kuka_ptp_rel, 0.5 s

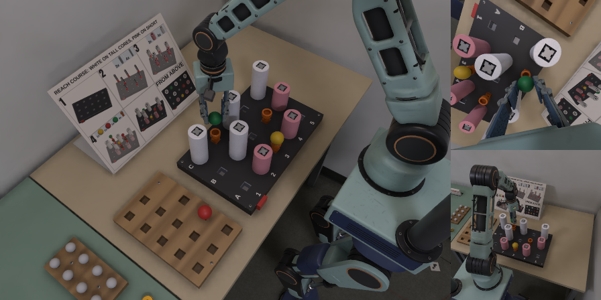R joints -9 31 -2 108 2 42 50, 497 62 148, 0 1 -100, 70 71 0, 38. Torso joints 401. Camera 84 574 929, 33 -46 -82, -80 -59 0

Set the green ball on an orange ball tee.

PTP_REL {A1 0.17, A2 3.05, A3 0.05, A4 0.39, A5 0.23, A6 -3.44, A7 -0.31}
GRIP(27.9)
